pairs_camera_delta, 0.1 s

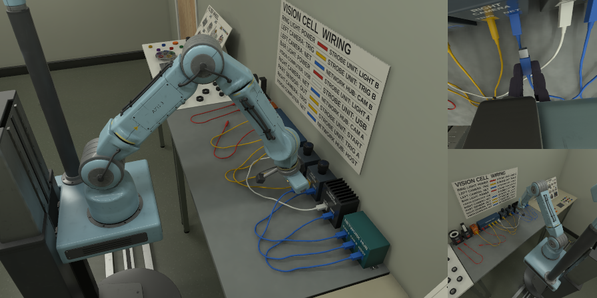R 221 118 1142, 31 69 66, 34 57 -75, 14. Base. Camera 863, -1 -80 -61

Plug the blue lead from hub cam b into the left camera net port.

position x=-3 y=-14 z=+20 rotation rx=+0.0 ry=+1.2 rz=+0.9 grip=-14
